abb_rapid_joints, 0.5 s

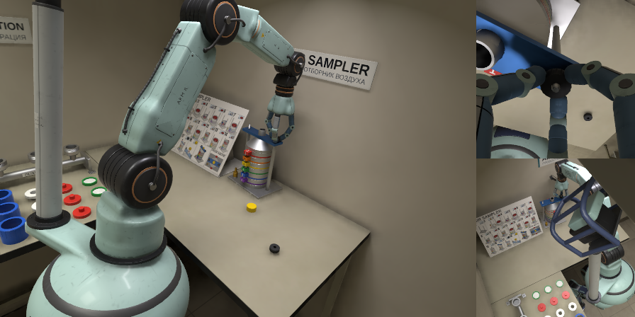R joints 17 17 86 4 67 97, 480 -144 233, 0 1 -100, -43 -90 -1, 22, tips 0 -19 145, 17 8 145, -15 12 145. Torso joints 202. Base. Camera -434 -408 586, 82 36 -43, 44 -89 10
MoveAbsJ [17.2,16.9,85.8,3.8,67.2,96.8], vmax, fine, tool0;
g_MoveTo 22.3;
Set_thumb [0.0,-18.8,145.2];
Set_index [17.2,8.1,145.1];
Set_middle [-15.3,12.4,145.3];
Set_torso [201.5];
Set_base [0.0,0.0,0.0];

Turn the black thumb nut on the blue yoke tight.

MoveAbsJ [17.3,16.9,85.8,3.7,67.3,97.3], vmax, fine, tool0;
g_MoveTo 34.7;
Set_thumb [0.0,-26.2,146.0];
Set_index [23.6,12.2,145.6];
Set_middle [-22.1,15.7,145.8];
Set_base [-0.1,0.0,0.0];
